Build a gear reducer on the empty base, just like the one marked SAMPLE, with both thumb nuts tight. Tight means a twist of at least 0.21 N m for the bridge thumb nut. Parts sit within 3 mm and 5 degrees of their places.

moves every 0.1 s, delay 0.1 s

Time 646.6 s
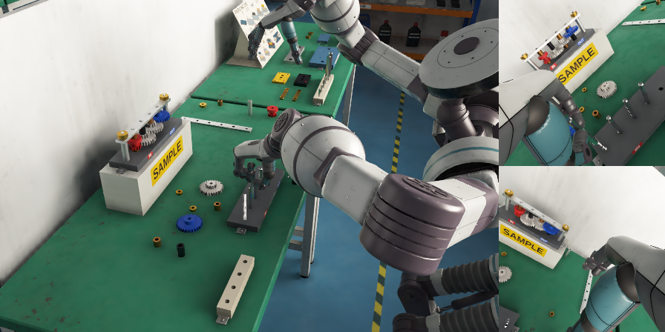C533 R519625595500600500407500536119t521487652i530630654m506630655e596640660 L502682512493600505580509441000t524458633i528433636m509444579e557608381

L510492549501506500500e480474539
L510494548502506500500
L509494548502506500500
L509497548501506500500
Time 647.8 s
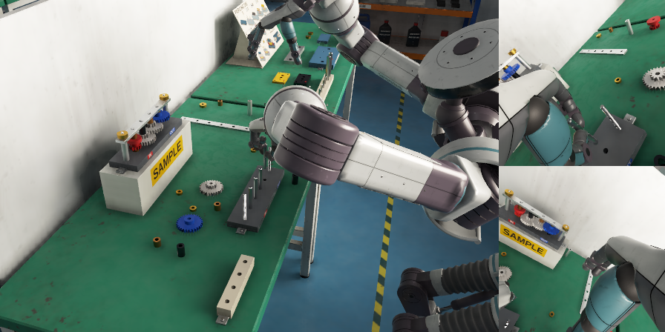C533 R519625595500600499407500536119t521487652i530630654m506630655e596640660 L512695559495600507567509426000t524458633i528433636m509444579e526606426

L500517499
L500511499
L500506500
hold
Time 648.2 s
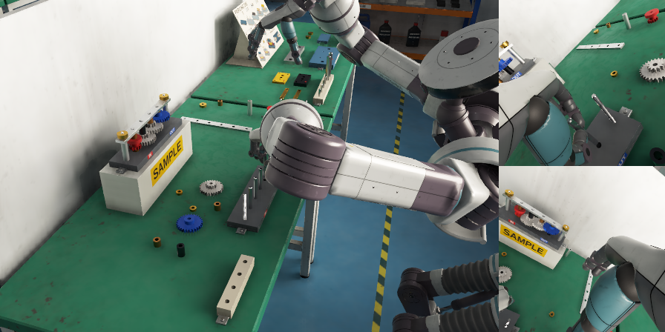C533 R519625594500600499407500536119t521487652i530630654m506630655e596640660 L512700559494600507567509426000t524458633i528433636m509444579e524610426

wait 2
L500501500500500499500
L501503500
L501504500500500499500
L500504500
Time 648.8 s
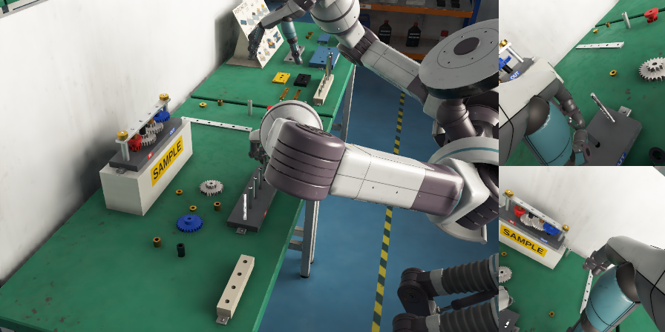C533 R519625594500600499407500536119t521487652i530630654m506630655e596640660 L512701559495600508567509426000t524458633i528433636m509444579e524611426

L500504500
L500505500
L500506500
L500506500
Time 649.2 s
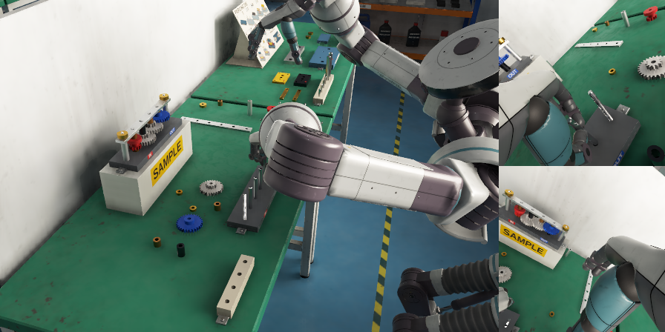C533 R519625594500600499407500536119t521487652i530630654m506630655e596640660 L512703559496600508567509426000t524458633i528433636m509444579e523612427

L500506500
L500505500
L500503500
hold
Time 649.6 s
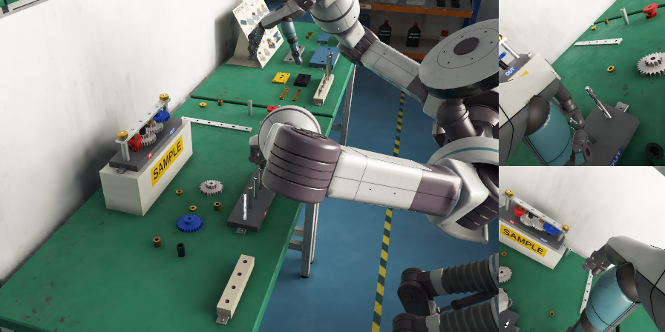C533 R519625594500600499407500536119t521487652i530630654m506630655e596640660 L512705559496600508567508426000t524458633i528433636m509444579e522613427

hold
L500501500t501495498i501504498
Lt500498499i500501499
Lt500501500i500499500
L500498500
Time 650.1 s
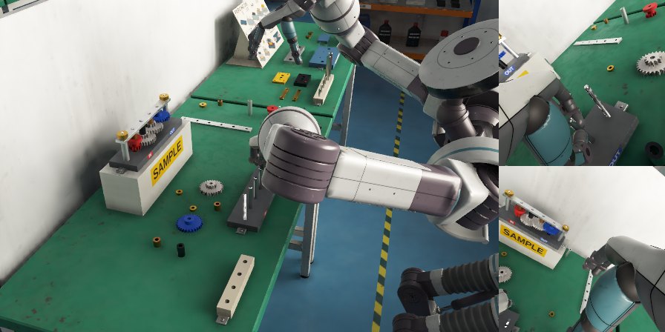C533 R519625594500600499407500536119t521487652i530630654m506630655e596640660 L512706559496600508567509426000t524458633i528433636m509444579e522613427

L500493500t500501500
L500485500t500501500i500499500
L500473499t500503500i499497500
L498464496t501507500i499491499m500501504
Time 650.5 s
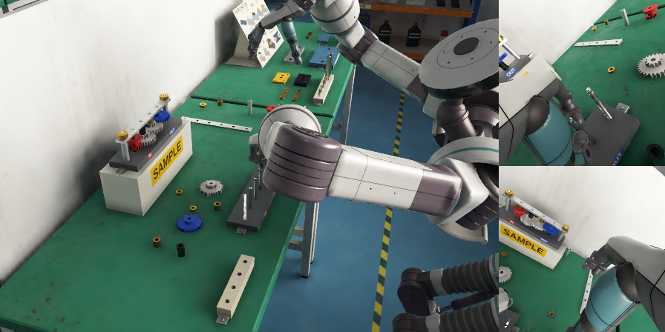C533 R519625594500600499407500536119t521487652i530630654m506630655e596640660 L512702559495600508567509426002t524460633i527431636m509444579e524610426

L490461485499498500500t500509500i498487499m500500507e517483479
L480465471499495500500t500510500i498487499m500500507e518493468
L471476459500493499500t500510500i499488500m500500508
L467487454500492499500t500510504i499490500m500501506
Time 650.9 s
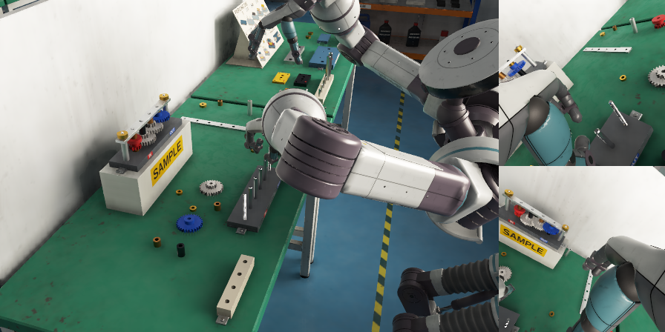C533 R519625595500600499407500536119t521487652i530630654m506630655e596640660 L508689554495600507569508428017t524469633i526419635m509445585e529606419

L465495452499492500500t500506503i499493500m500501506
L466498453499491501500t500502500e516515463
L466501453499491501500t500499497e515518465
L466503452499490500500t500498497e515518467
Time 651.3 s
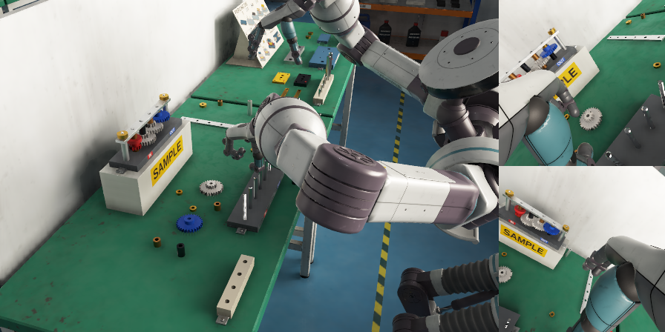C533 R519625594500600499407500536119t521487652i530630654m506630655e596640660 L495685535495600506577508436030t524477636i525409635m509446592e537610402

L465503452499490500500e514518471
L466504452499490500500t500499500
L466505452499490501500
L466506453499490501500
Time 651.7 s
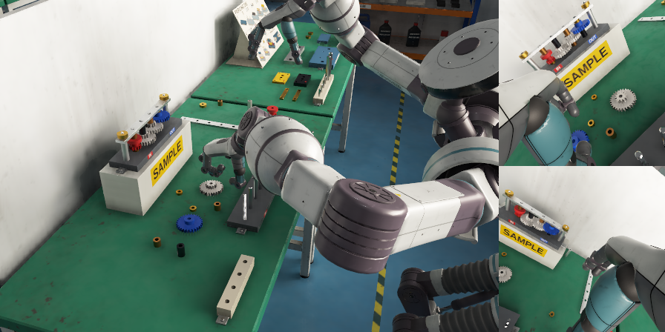C533 R519625594500600499407500536119t521487652i530630654m506630655e596640660 L479687513494600505585508449028t524475633i525408635m509446593e544620387

L466508453499490501500
L466511453499490500500
L468517455500491500500e509519484
L470523458500492501500e507521486
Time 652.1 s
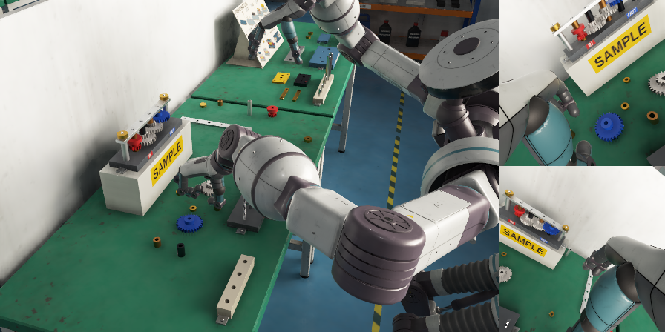C533 R519625594500600499407500536119t521487652i530630654m506630655e596640660 L467690497493600504591508459028t524475633i525408635m509446593e548624381

L476529466499494501500e504519490
L483531476499496501500
L490528487
L495523495500499501500
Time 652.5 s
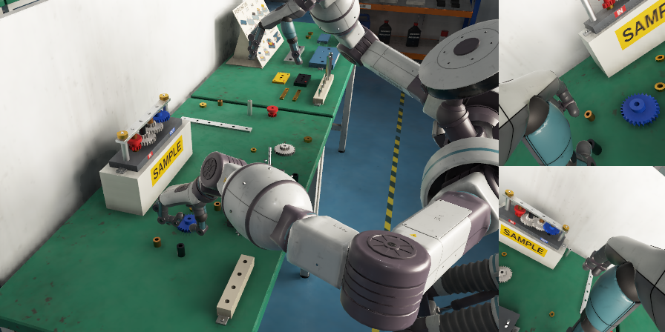C533 R519625594500600499407500536119t521487652i530630654m506630655e596640660 L457701482493600503594508467028t524475633i525408635m509446593e550632377

L499516499500499500500
L500510500
L500505500
hold
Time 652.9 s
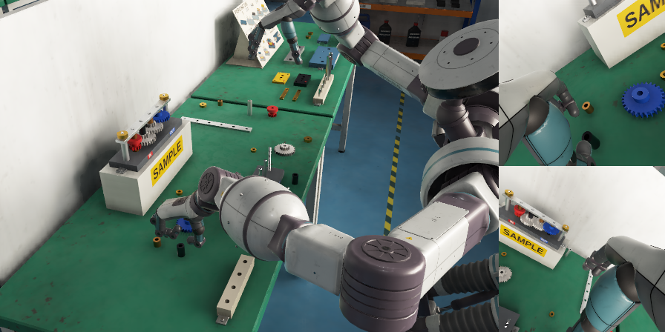C533 R519625594500600499407500536119t521487652i530630654m506630655e596640660 L456708481492600503595508469028t524475633i525408635m509446593e549633377

hold
hold
L500506499t500496500i500503500
L500512498t500495500i501505500
L501517498500499500500t500495500
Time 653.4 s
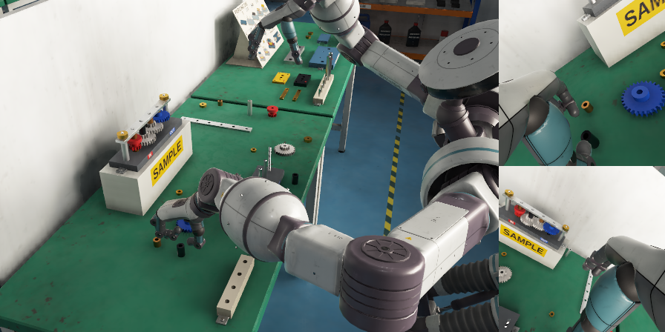C533 R519625595500600499407500536119t521487652i530630654m506630655e596640660 L456710481492600503595508468026t524473633i525410635m509446593e549634377

L500517499t500497500i501505500
L500515499t500498500i500505500
L500512500t500498500i500505500
L500508500t500498500i500505500
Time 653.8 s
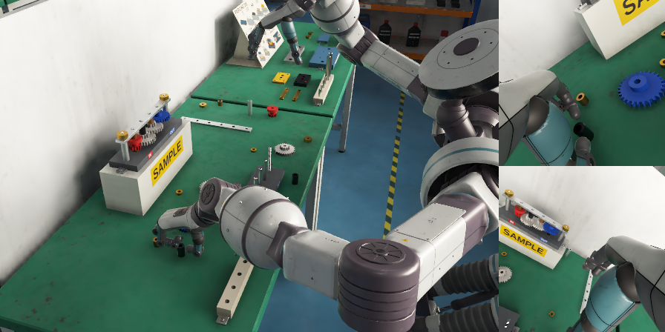C533 R519625594500600499407500536119t521487652i530630654m506630655e596640660 L456715480492600503595508469019t524469633i526416635m509446593e548635377

L500504500t500497500i501505500
Lt500497500i501505500
Lt500497500i501505500
Lt499497500i500505501
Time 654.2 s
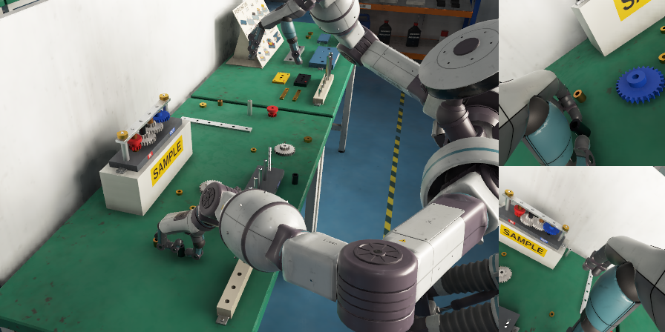C533 R519625594500600499407500536119t521487652i530630654m506630655e596640660 L456718480492600503595508469012t524466634i526422635m509446593e548636377

Lt499496500i500505501
Lt500496500i501505500
Lt500501499i500501499
Lt501499498i501503498m500500499
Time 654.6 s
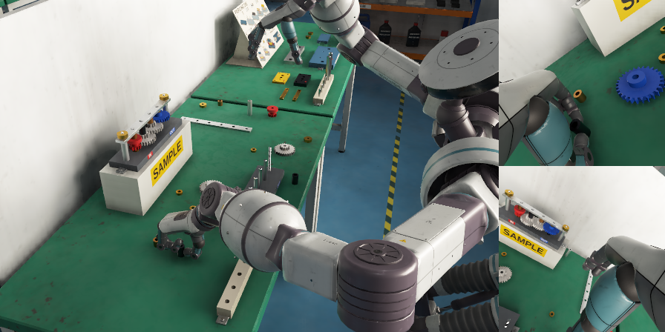C533 R519625594500600499407500536119t521487652i530630654m506630655e596640660 L456718480492600503595508469007t524463634i527427636m509446593e548636377

Lt501497498i501504497m500501496
L500497500t501494498i501505497
L500493500m500500496
L500488500t500494498i500506498m500500496
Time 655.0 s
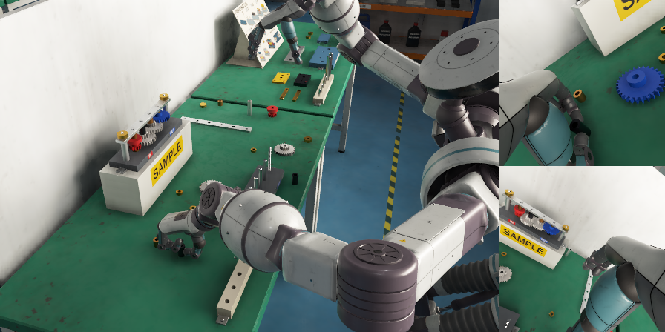C533 R519625594500600499407500536119t521487652i530630654m506630655e596640660 L456717480492600503595508469006t524463633i527428635m509446590e548636377

L501485500m500500496
L501486500m500500496
L500489500
L499493500t501494498i501505498m500500496
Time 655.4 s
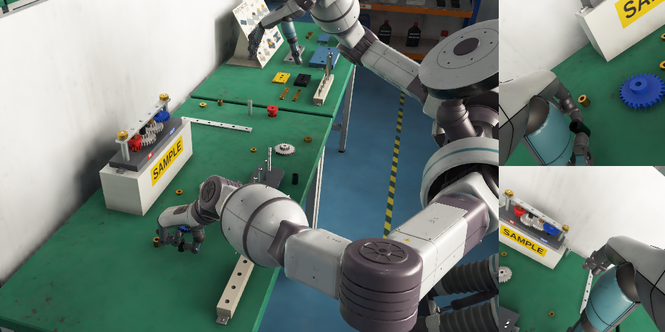C533 R519625594500600499407500536119t521487652i530630654m506630655e596640660 L456712480492600503595508469006t524463633i527428635m509446585e549634377

hold
Lm500500496
hold
Lm500499498
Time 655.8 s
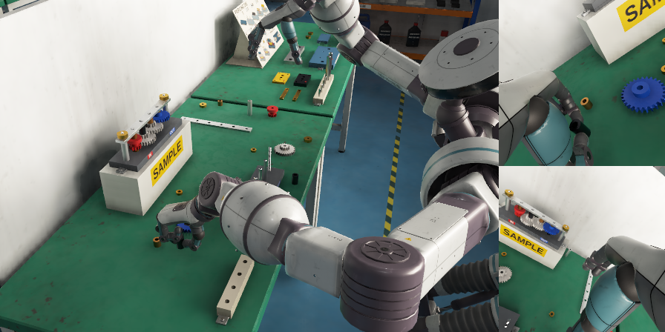C533 R519625594500600499407500536119t521487652i530630654m506630655e596640660 L456711480492600503595508469006t524463633i527428635m509446581e549634377

L501494501
L502484502500501500500e502498499
L506473507500502500500e502495500
L511466515500503500500e501491502
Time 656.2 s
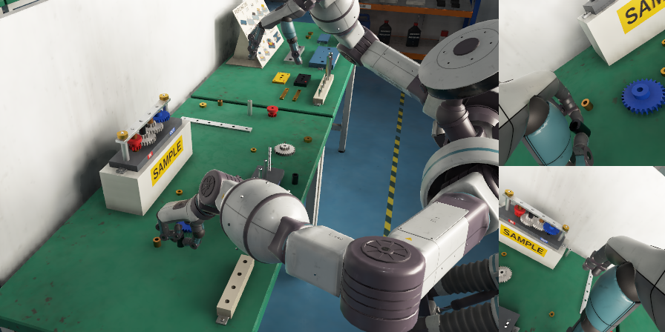C533 R519625594500600499407500536119t521487652i530630654m506630655e596640660 L456708480492600503595508469006t524463633i527428635m509445579e549633377

L518466525500505500500
L523471534500506500500
L527478541500507499500
L530484544500508499500
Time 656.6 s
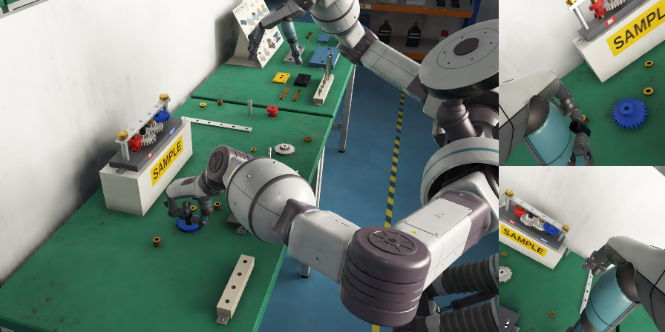C533 R519625594500600499407500536119t521487652i530630654m506630655e596640660 L463695489492600503593509463006t524463633i527428635m509445579e549629378

L531488545500509500500e488484518
L532492545500510500500e487486519
L532495545501510499500
L532497545501510499500
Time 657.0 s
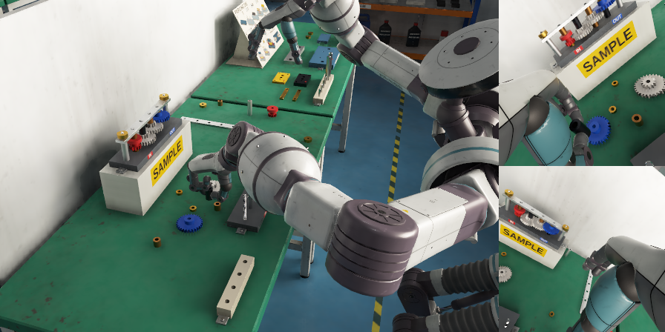C533 R519625595500600499407500536119t521487652i530630654m506630655e596640660 L475690507492600504588509452006t524463633i527428635m509445579e545621386

L531496546501509499500
L532496546501510500500e486485526
L532497546501510500500e485486529
L532497545501509499500e485486531
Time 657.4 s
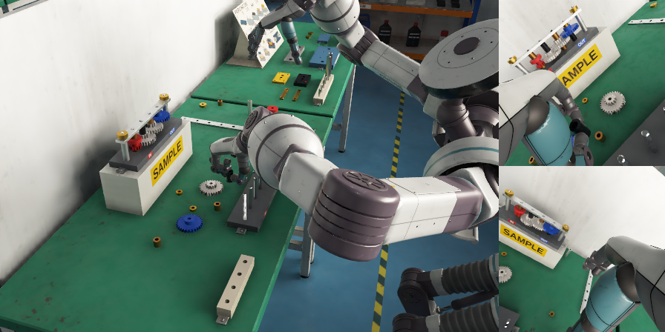C533 R519625594500600500407500536119t521487652i530630654m506630655e596640660 L488689526494600505580508441006t524463633i527428635m509445579e539614396

L531497546501509499500e485485534
L531498546501509500500e486486536
L530499543501508500500e487487535
L527500538501506500500e489488532
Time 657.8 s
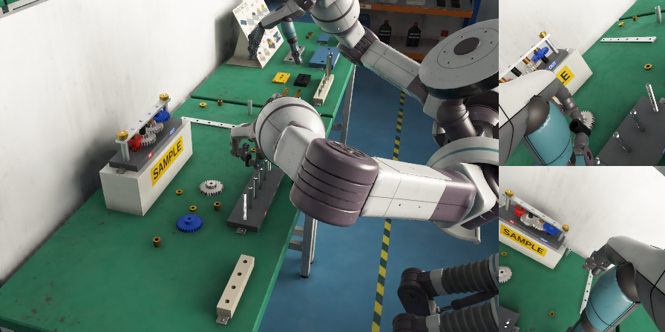C533 R519625594500600500407500536119t521487652i530630654m506630655e596640660 L502688546495600507571509430006t524463633i527428635m509445579e532607414

L521502529501504499500e491492527
L515505521501503499500e492498521
L509505514
L505505508500501500500
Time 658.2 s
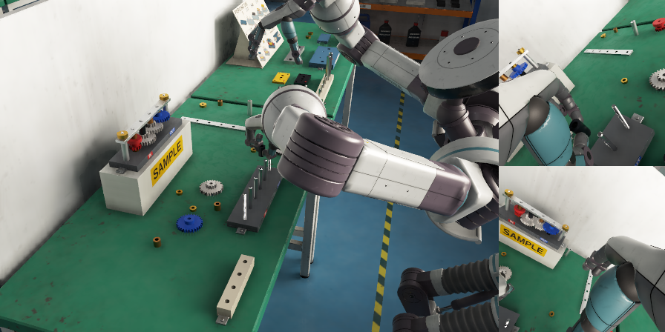C533 R519625595500600499407500536119t521487652i530630654m506630655e596640660 L509688557496600507568508427006t524463633i527428635m509445579e529604421

L503504504500501500500
hold
hold
L500500499
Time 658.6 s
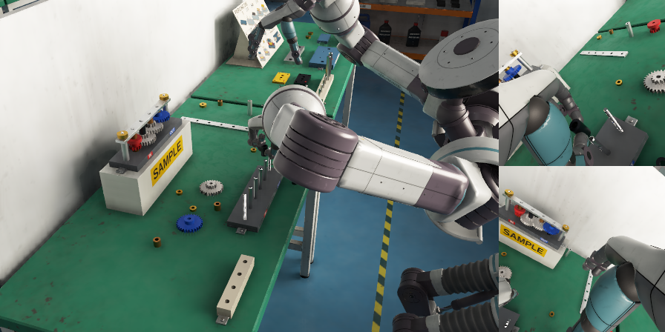C533 R519625595500600499407500536119t521487652i530630654m506630655e596640660 L511690559496600507567508426006t524463633i527428635m509445579e528604424

hold
L500501500
L501504500
L503507500500500499500
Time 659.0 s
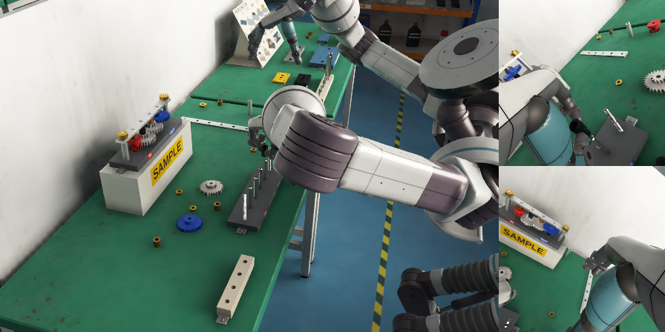C533 R519625594500600499407500536119t521487652i530630654m506630655e596640660 L511690559496600508567509426006t524463633i527428635m509445579e528605424

L503507500
L501506500
L500505500
L500505500
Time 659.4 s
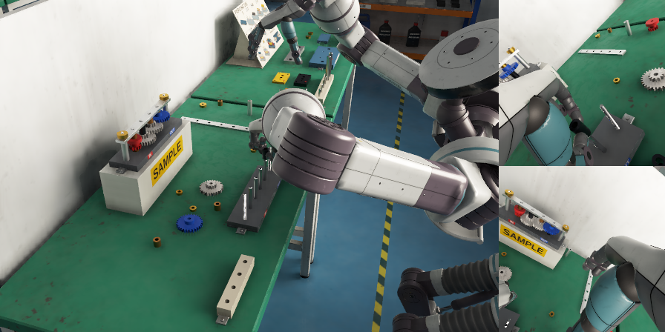C533 R519625594500600499407500536119t521487652i530630654m506630655e596640660 L512693559497600508567508426006t524463633i527428635m509445579e527606424

L500504500
L500504500
L500504500
L500503500
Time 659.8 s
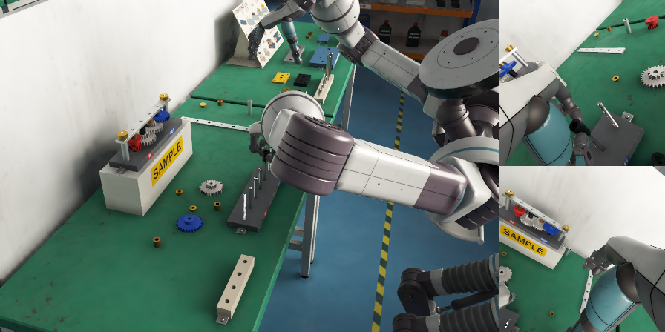C533 R519625594500600499407500536119t521487652i530630654m506630655e596640660 L512695559497600508567508426006t524463633i527428635m509445579e526606425

L500502500
hold
hold
hold
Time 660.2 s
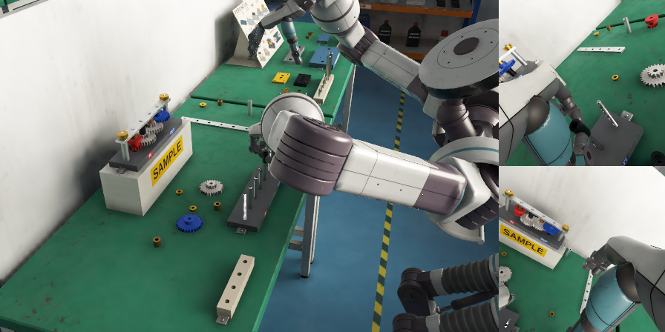C533 R519625594500600499407500536119t521487652i530630654m506630655e596640660 L512696559497600508567508426006t524463633i527428635m509445579e526607425

L500507500
L500516500
L500526500
L499529500e490518504
L500527500e490519504
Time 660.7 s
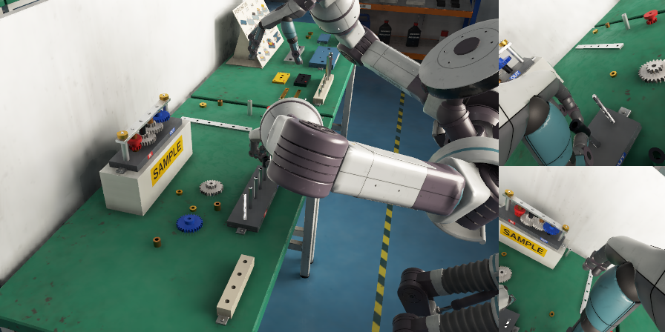C533 R519625594500600499407500536119t521487652i530630654m506630655e596640660 L512701559497600508567508426006t524463633i527428635m509445579e524610426

L500521500
L500514500
L501510499
L500506500
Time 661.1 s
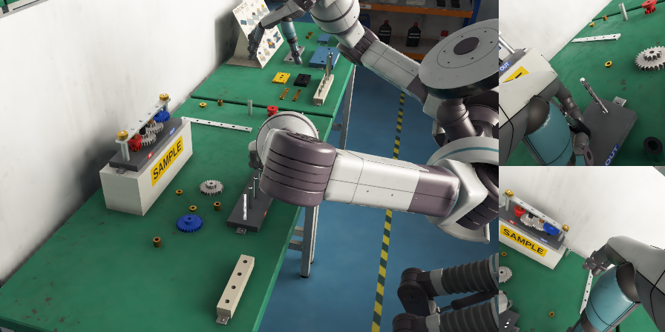C533 R519625594500600499407500536119t521487652i530630654m506630655e596640660 L512710559497600508567508426006t524463633i527428635m509445579e521616427

L500505500
hold
hold
hold
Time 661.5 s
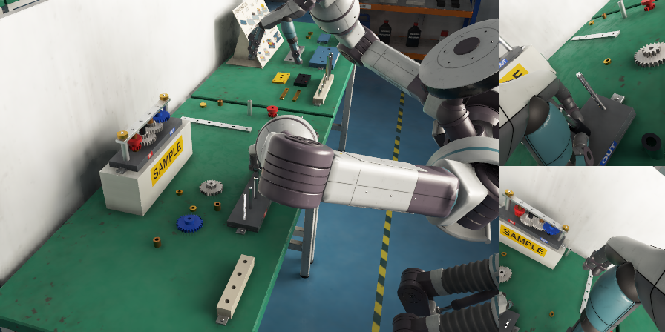C533 R519625594500600499407500536119t521487652i530630654m506630655e596640660 L512712559497600508567508426006t524463633i527428635m509445579e520617428

L500501500t502496499i501504498m500499500
Lt500499500i500501500
Lt500501500i500499500m500501500
L500498500m500501500
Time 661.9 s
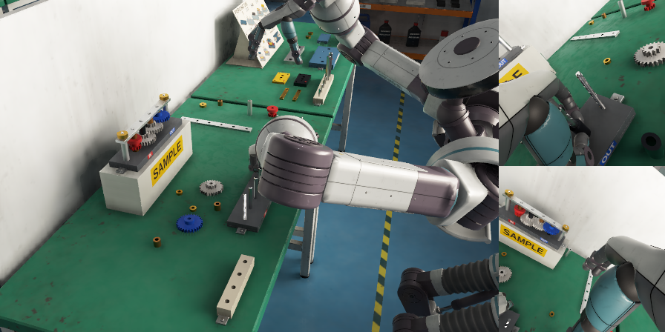C533 R519625594500600499407500536119t521487652i530630654m506630655e596640660 L512713559497600508567508426007t524463633i527427636m509444579e520617428

L500494500t500501500i500499500
L500487500t500501500
L500475499t500503499i500497499
L498465497500499500500t500507499i499491499m500500504
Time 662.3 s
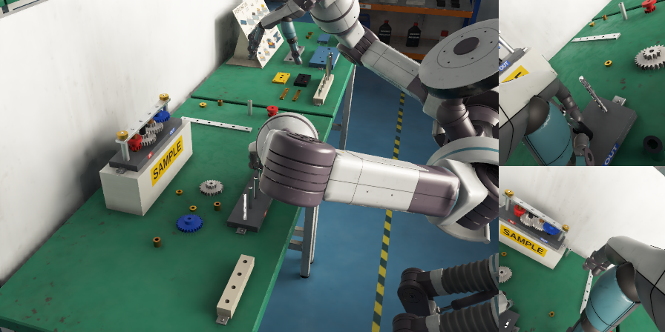C533 R519625595500600499407500536119t521487652i530630654m506630655e596640660 L512708559497600508567508426010t524465633i527426636m509445579e522614427

L489460489500498500500t500509501i498488499m500500507e516481483
L479462479499496500500t500509501i498488500m500499509e518486474
L469470470499494500500t500504500m500500508e517494468
L463479465500493500500t500501500m500500507
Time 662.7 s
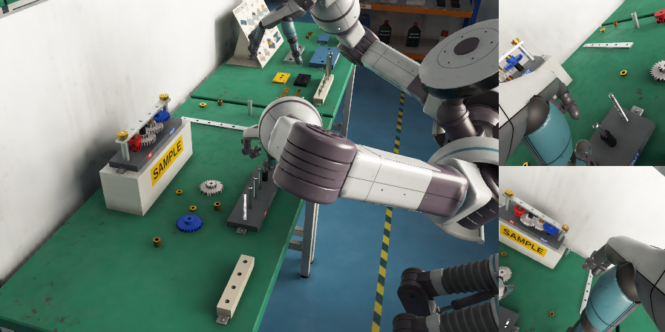C533 R519625595500600499407500536119t521487652i530630654m506630655e596640660 L506694553496600507570508429025t524475634i525413635m509445587e527608421

L461489462500492500500t500498500
L460494462499492500500t500498500
L460498462499492500500
L459500462499492500500e509513476
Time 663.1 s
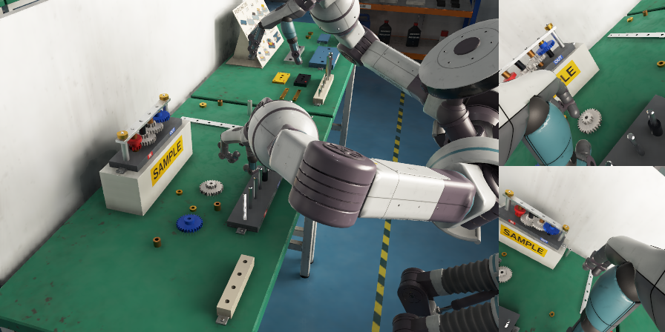C533 R519625594500600499407500536119t521487652i530630654m506630655e596640660 L490690538495600507577508436025t524473633i525411635m509446592e533610408

L460502461499491501500e508514478
L460502461499491501500e508512480
L460502462499491501500e507510483
L460503462499491501500
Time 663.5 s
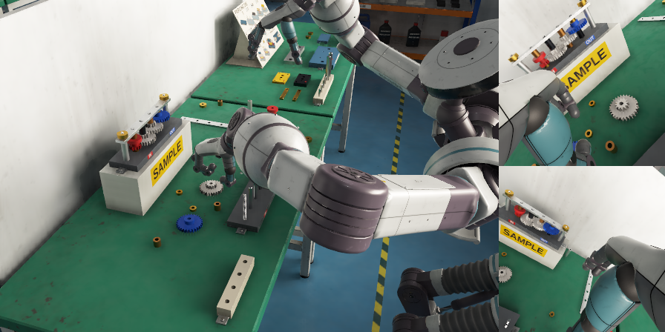C533 R519625594500600499407500536119t521487652i530630654m506630655e596640660 L474690523495600505584507446025t524473633i525411635m509446592e537615399

L460504462499491501500
L460506462500491501500
L460508462500491501500
L461512462499491501500
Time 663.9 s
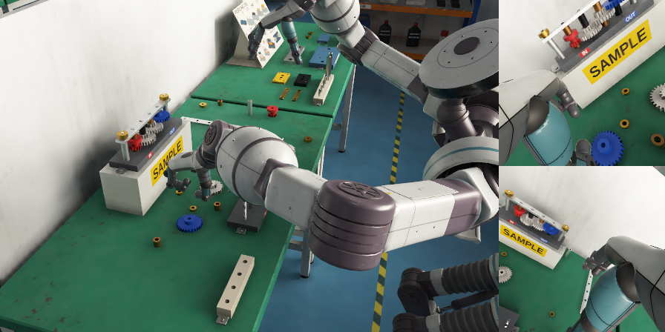C533 R519625594500600499407500536119t521487652i530630654m506630655e596640660 L456693505493600504590508458025t524473633i525411635m509446592e539620392

L462517464499492501500e499513495
L465523467499493500500e497516496
L472528474500495500500e495515499
L480529481500496501500
